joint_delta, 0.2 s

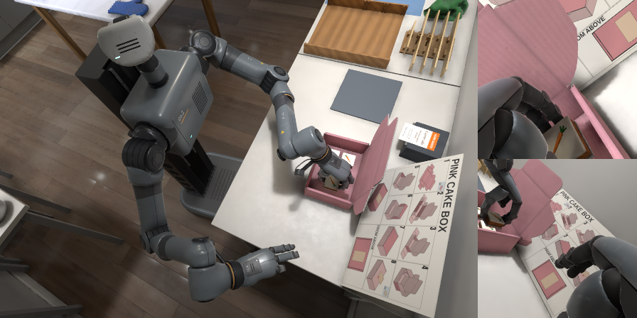R joints 3 42 30 123 77 -83 -21, 510 -377 987, 28 19 -94, 77 53 34, 96, tips 16 -13 122, 29 106 124, 6 107 125, -13 40 67. L joints 58 17 -54 88 26 -86 62, 628 -72 894, -1 0 -100, -100 10 1, 44, tips 18 -15 124, 26 -76 125, 6 -76 125, -14 -43 56. Torso joints 581. Base. Camera 564 -433 1768, -28 37 -89, 93 32 -17

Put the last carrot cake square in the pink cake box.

Rt500500501i500500500m500500500r500500500 L475483472463469549513486t500492499i500504500m500504499r500500500 B500500500
